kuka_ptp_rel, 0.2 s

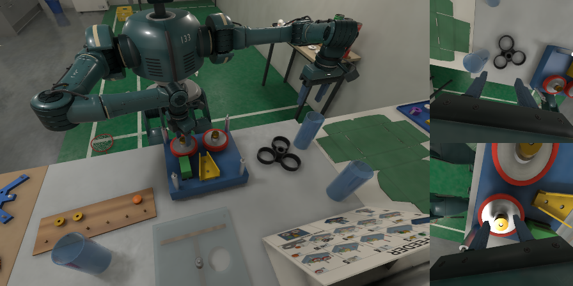R joints 92 20 -99 121 -93 82 164, 309 -24 128, -1 0 -100, 89 45 -1, 50. L joints 105 73 -85 98 97 -108 22, 417 412 292, 0 0 -100, -7 -100 0, 60. Torso joints 359. Base. Camera 826 -76 693, -62 22 -76, 32 95 1

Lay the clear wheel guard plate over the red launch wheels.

R: PTP_REL {A1 1.18, A2 0.33, A3 1.37, A4 0.48, A5 1.83, A6 0.98, A7 -0.04}
